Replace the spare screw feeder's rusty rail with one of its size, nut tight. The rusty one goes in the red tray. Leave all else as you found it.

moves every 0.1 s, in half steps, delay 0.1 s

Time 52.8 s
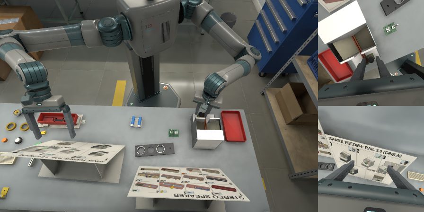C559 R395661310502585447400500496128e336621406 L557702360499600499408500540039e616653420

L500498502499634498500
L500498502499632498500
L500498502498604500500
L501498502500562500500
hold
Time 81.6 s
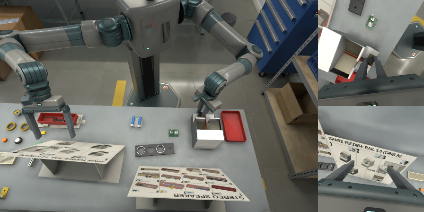C559 R395661310502585447400500496128e336621406 L557701359499600497436501577025e617652421

L501498502501370502500
L501498502501368502500
L501498502501370502500
L501498502501368502500
L501498502501370502500
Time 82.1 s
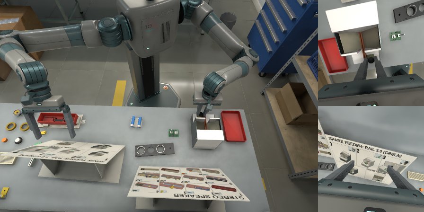C559 R395661310502585447400500496128e336621406 L558701359501600497400500495025e614658420

L499500504500370502500
L499498504500370500500
L499498504500368502500
L501498504501368502500
L501498504501368502500
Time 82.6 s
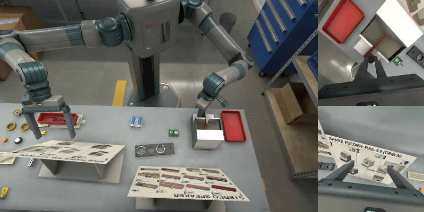C559 R395661310502585447400500496128e336621406 L558701360501600499444500417025e610664419

L501500504502382500500
L500500502500418500500
hold
hold
hold
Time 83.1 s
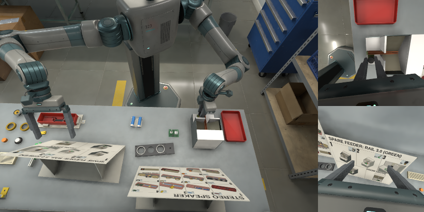C559 R395661310502585447400500496128e336621406 L558701360501600500512500401025e608668419

hold
L501496502
L501496502500500500500e507486498
Le507484498
hold
hold
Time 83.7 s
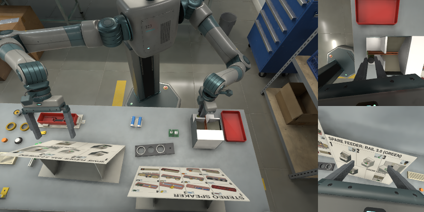C559 R395661310502585447400500496128e336621406 L558701360501600500514500401025e609667419

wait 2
L500496502
Le502492499
L499494504
Le509482498
hold
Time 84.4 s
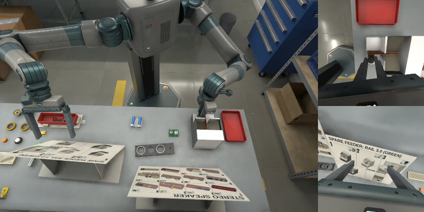C559 R395661310502585447400500496128e336621406 L558701360501600500514500401025e609665419

L501496502e509480498
L501496502e509480498
L501494502e509480498
Le507482498
hold
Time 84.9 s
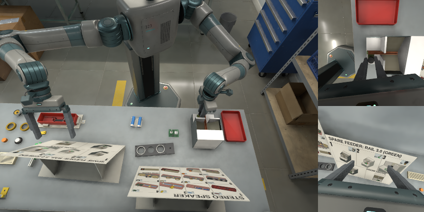C559 R395661310502585447400500496128e336621406 L558700360501600500514500401025e611661419

hold
hold
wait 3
R537500507504500501460 L500490502500500500490e503486497
R575504513508502500460 L500484502500500500490e507474496
R609508519512502501460 L502480500500500500490e510466494
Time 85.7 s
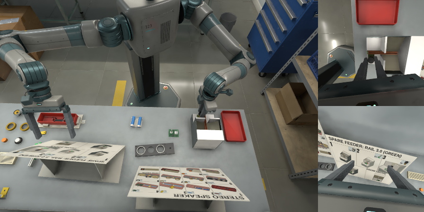C559 R396661310502585447400500496126e336621405 L558700360501600500514500401025e612660419

R617512525513502499460 L502482500e511466497
R619512526513502499460 L501480502e511464497
R619510528515502500468 L501476504e511460497
R619508526514502501500 L500464506e512450495
R623508527514502501500 L500454506e514436495
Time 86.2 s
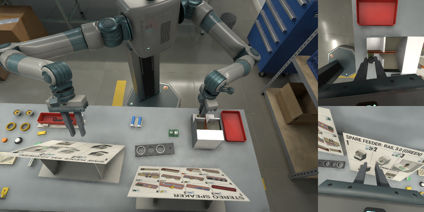C559 R418663314501589454400500497024e344623383 L558696360501600500514500401024e614653418

R624510525514502501500 L499444506e516424496
R622512524513502499500 L504442509e518418501
R620514524513500499500 L523456522500504502500e532420518
R620514524513500499500 L548474537500506502500e553422544
R620512524515502500500 L568488550500510502500e561448561
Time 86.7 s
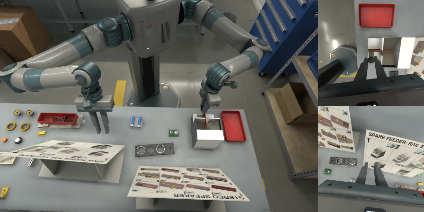C559 R443666319500593463400500499024e362626358 L559687361501600500513500401024e618638418

R619510526515502500500 L578496559500510502500e566474574
R615510533e611496421 L579496563501510502500
R611512544 L578496567502510500500
R607514552502500500500 L579494565500512500500
R606516555 L579492563500512498500
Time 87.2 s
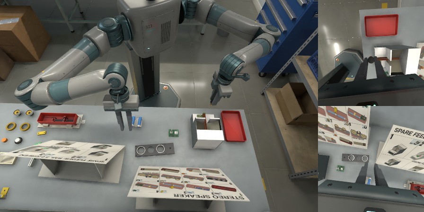C559 R467669324500596471400500500024e385627340 L573685372500600500507500400024e631631433

R608518554502502500500 L580494561500512500500
R610518554 L580494561502510500500
R610520554502502499500e611412468 L580496561502510500500
R610518556e612404474 L580496561500510500500
R612516555e619414478 L580498561500510500500
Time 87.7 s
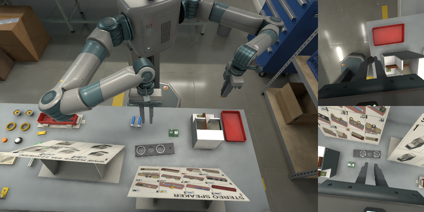C559 R489673335499596472400499501024e411627330 L589685384500600500499500400024e641631450

R616518556e633458480 L580498561500512500500
R611520552502500499500e633492486 L580498559500510500500
R607520552e630496493 L576496558500510498500
R602516554502500499500e625474503 L576496558500510498500
R601512558e628472509 L576498560500512498500
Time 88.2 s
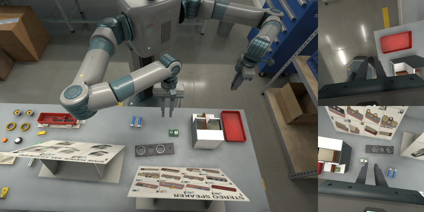C559 R512677345499596473400499501024e436616326 L606685396500600499491499400024e647631469

R603512559502502499500e625482513 L575500562502512500500
R602514554 L575500562502510500500
R594520538 L573498562500510500500
R580524518 L573494562500510498500
R573526504 L573492562500512498500
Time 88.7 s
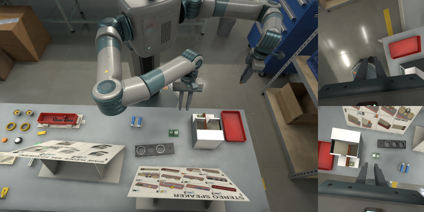C559 R533681356498597474400499502024e462612329 L621685408500600500483500401024e650631487

R571528497 L573492562500510498500
R571526497 L575494562500510500500
R571524495 L579494565500510500500
R571524495 L579496563500512500500
R570526493 L580496561500512500500
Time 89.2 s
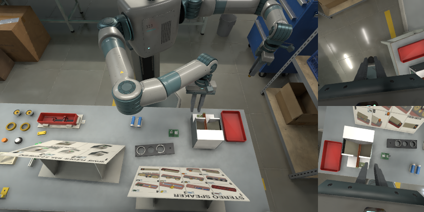C559 R548686356498597474400499502024e475617332 L637684421500600500476500403024e650630504

R570524493 L576494560500510498500
R566522492 L570492559500510498500
R547514495 L547492543
L525496525
hold
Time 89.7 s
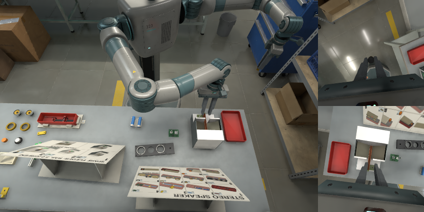C559 R562691355498597474400499502024e486620336 L652683433500600500469500405024e647629517

hold
L498496501
hold
hold
hold
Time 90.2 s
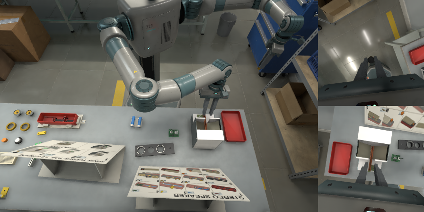C559 R563692355499597474400500502024e487620337 L653683434500600500468500405024e647629518

R495496503 L496496499
hold
hold
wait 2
R498512500
R499528498
